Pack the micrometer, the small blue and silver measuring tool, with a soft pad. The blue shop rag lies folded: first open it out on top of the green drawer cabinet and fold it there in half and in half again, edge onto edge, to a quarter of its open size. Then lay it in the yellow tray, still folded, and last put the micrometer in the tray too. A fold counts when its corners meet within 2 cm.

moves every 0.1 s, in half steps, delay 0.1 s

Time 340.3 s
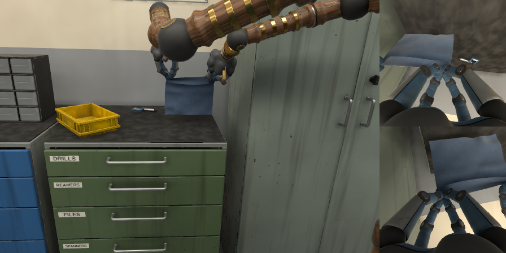C518 R528539565477560577435432533002t500490680i512498680m499512682r488503680e644464503 L477538563511590543436540434002t500511680i508500679m499490680r487497680e494498433

hold
hold
hold
hold
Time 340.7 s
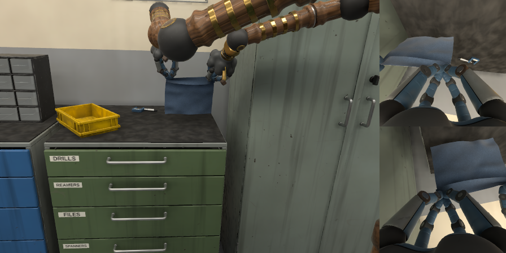C518 R528539565477560577435432533002t500490680i512498680m499512682r488503680e644464503 L477538563511590543436540434002t500511680i508500679m499490680r487497680e494498433

hold
hold
hold
hold
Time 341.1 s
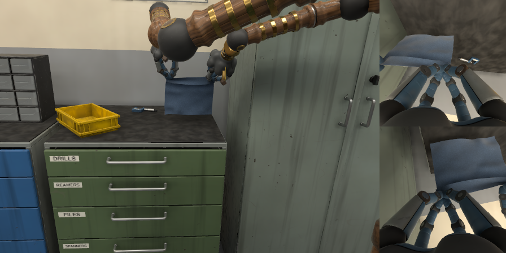C518 R528539565477560577435432533002t500490680i512498680m499512682r488503680e644464503 L477538563511590543436540434002t500511680i508500679m499490680r487497680e494498433

hold
hold
hold
hold
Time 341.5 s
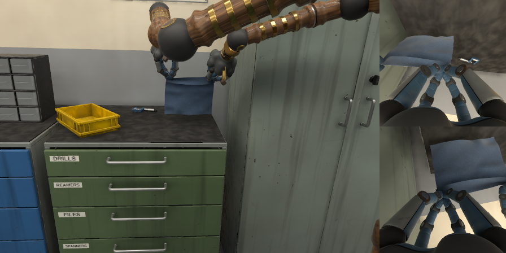C518 R528539565477560577435432533002t500490680i512498680m499512682r488503680e644464503 L477538563511590543436540434002t500511680i508500679m499490680r487497680e494498433

hold
hold
hold
hold
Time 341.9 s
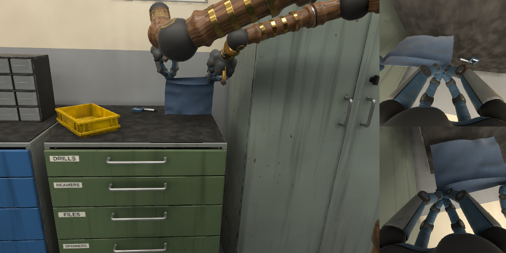C518 R528539565477560577435432533002t500490680i512498680m499512682r488503680e644464503 L477538563511590543436540434002t500511680i508500679m499490680r487497680e494498433

hold
hold
hold
hold
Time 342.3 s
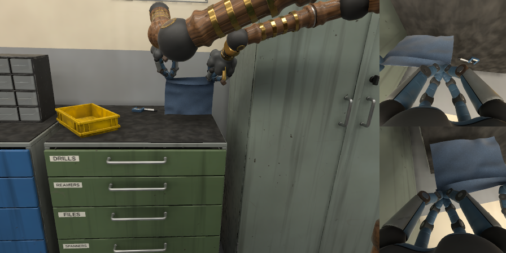C518 R528539565477560577435432533002t500490680i512498680m499512682r488503680e644464503 L477538563511590543436540434002t500511680i508500679m499490680r487497680e494498433

hold
hold
hold
hold
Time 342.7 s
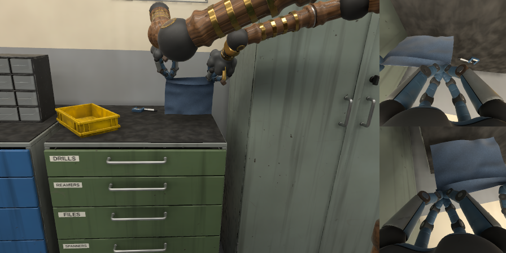C518 R528539565477560577435432533002t500490680i512498680m499512682r488503680e644464503 L477538563511590543436540434002t500511680i508500679m499490680r487497680e494498433

hold
R503524495 L503524495
R505550489 L503550488
R505554477 L503552476
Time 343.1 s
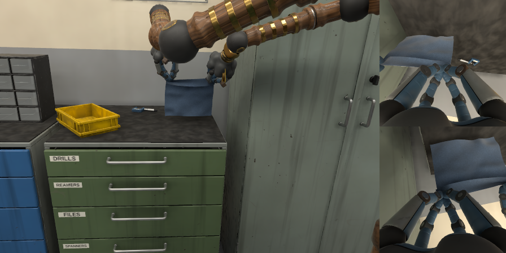C518 R528545564477560577434432533002t500490680i512498680m499512682r488503680e643468502 L477544562511590543436539434002t500511680i508500679m499490680r487497680e495501432

R505540465500500500500e486522484 L503540464e507524474
R508530453488498500500e496510495 L507532455495500501500
R508524449476496502500e506508506 L505526449488500500500
R510528450468496502500e514510508 L508530449484502500500
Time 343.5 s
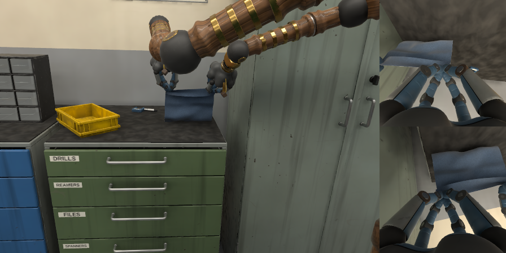C518 R528553555476566571434435538002t500490680i512498680m499512682r488503680e645470502 L478552552511591539436537432002t500511680i508500679m499490680r487497680e496505425

R510534450465496500500e511516505 L509536447482502498500
R509536447462494500500e513518506 L506538445482502498500
R507536446462494500500 L505540442482502498500
R508536444464494501500 L505538442482502498500
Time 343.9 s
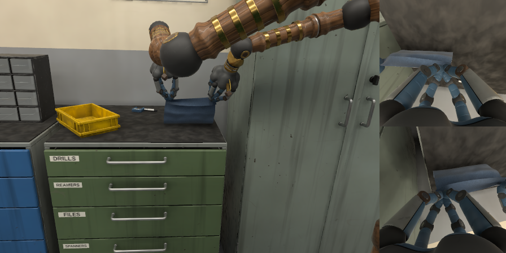C518 R529562543473583550433447552002t500490680i512498680m499512682r488503680e649473505 L479561540512595527436528429002t500511680i508500679m499490680r487497680e497507420

R508536444464494501500 L505538442482500498500
R507536446462494500500 L507536443481500500500
R507538446464494501500 L507538443481502500500
R509538447466494502500e502530492 L505538442482502498500e497500493
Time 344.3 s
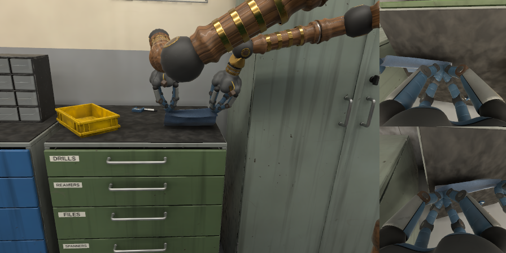C518 R530571530471592525431462561002t500490680i512498680m499512682r488503680e653481505 L479571527513598514435519426002t500511680i508500679m499490680r487497680e497510416

R509536447471496501500 L507538443482502498500
R508534449480496502500 L504534448484502500500
R507532450487498502500 L503530453487500499500
R506530464490498501500 L505528465491500499500
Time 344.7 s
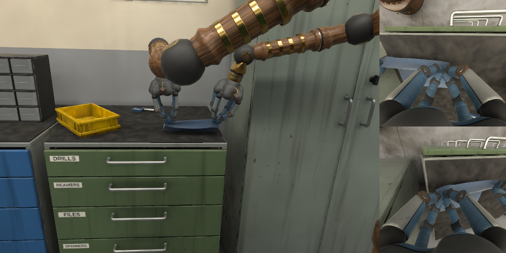C518 R531579519470595509429471565002t500490679i512498680m499512682r488503680e654487504 L480579516514599503435511425002t500511680i509500679m499490680r487497680e498511412

R504528479491498499500 L504528479
R505528496493500500500 L501528494
R504526509493500500500 L501526505
R502522515493498500500 L502522513
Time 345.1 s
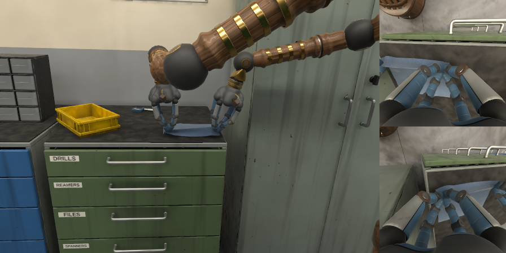C518 R531586517470595503429476566002t500490679i512498680m499512682r488503680e653491501 L480586514514599501435510425002t500511680i509500679m500490680r487497680e500513413

R502518515495498501500 L502518515
R502514515 L502514515
R502514515497500501500t500512493 L502512515
R504510509 L502508508
